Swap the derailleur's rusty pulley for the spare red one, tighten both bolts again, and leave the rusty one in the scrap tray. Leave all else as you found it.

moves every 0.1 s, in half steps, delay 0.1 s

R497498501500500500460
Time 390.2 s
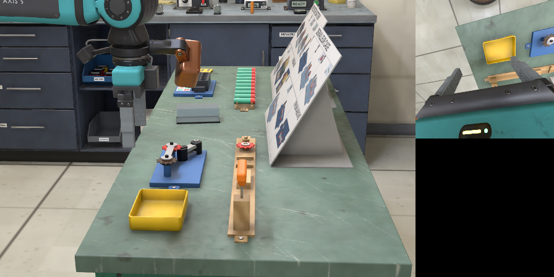C519 R468592520500600499506501600110

R504498500500506500460
R518500499500516500460
R541502496500538500468
R565504495500562500500
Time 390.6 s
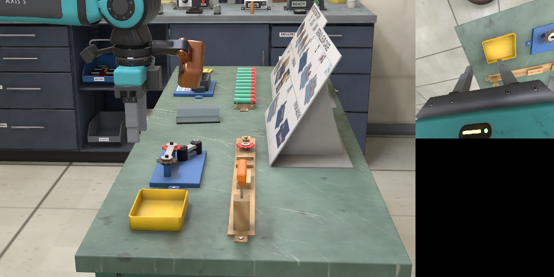C519 R471592519500600499516501599042

R587506494500586500500
R605508492500604500500
R618510493498612499500
R627514497498616499500
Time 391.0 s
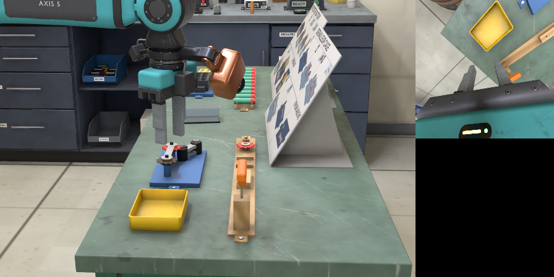C519 R489594518499600500569501572042

R624516498499612497500
R616518499501608498500
R591520500501592498500
R565526501500572500500
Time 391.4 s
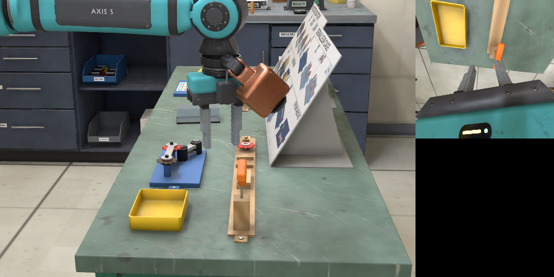C519 R510598517499600500599501513042

R537528500498544499500
R514526502498522499500
R502518501
R499510502
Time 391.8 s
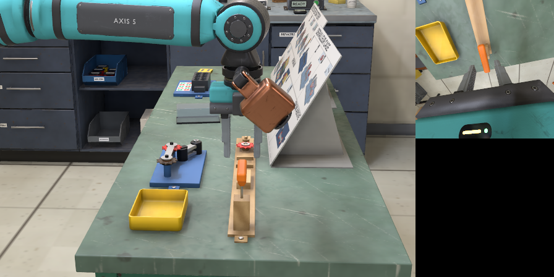C519 R515603518499600500600501492042

R499502502
hold
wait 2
R497498501
hold
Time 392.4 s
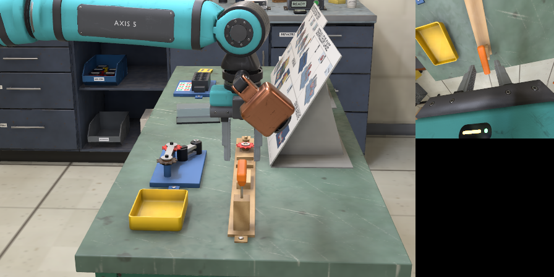C519 R515603518500600500600500492042

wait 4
R497494503
hold
hold
R497498501
hold
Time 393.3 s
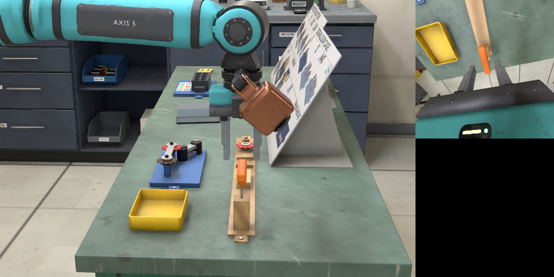C519 R515603518500600500600500492042

hold
R499510502
R501524503
R503546503
R501558503
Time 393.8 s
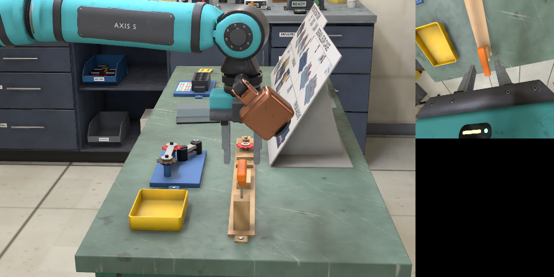C519 R515607518500600500600500492042

R499560502
R497554501
R497538501
R498524499
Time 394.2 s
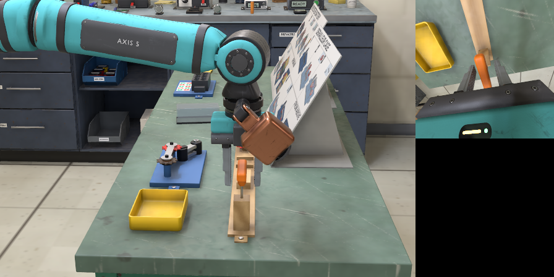C519 R515618518499600500600501492042

hold
R497502501
hold
R497498501500500500460
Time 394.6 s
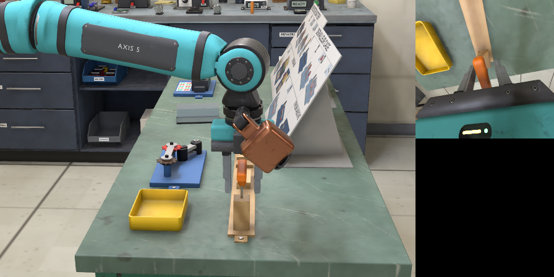C519 R515619518500600500600500492042

R497498501500500500460
R497498501500500500471
hold
hold
hold
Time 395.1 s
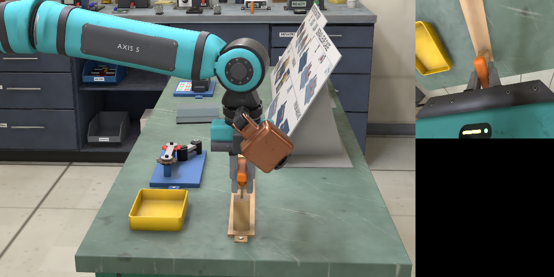C519 R515619518500600500600500492016

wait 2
R497486501
R497470503
R496440505
R497416507
R495406507
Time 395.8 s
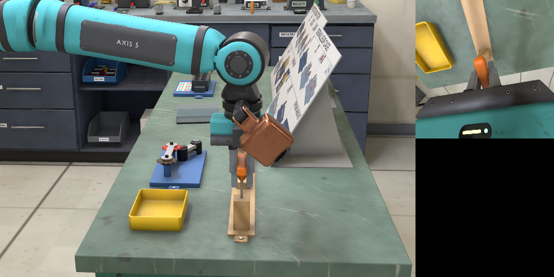C519 R515613518500600499600500492016

R494414508
R487432521503504499500
R475450537502510501500
R459468565500518500500
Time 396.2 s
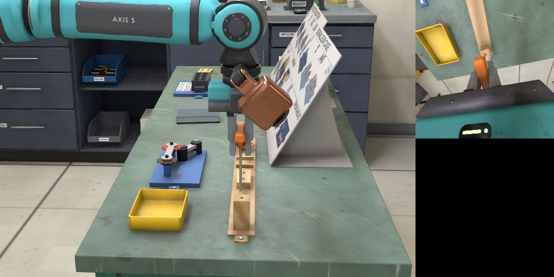C519 R514599520500600500600500491016

R445482588500522500500
R434490605500524500500
R430494609502524501500
R428498608502526501500
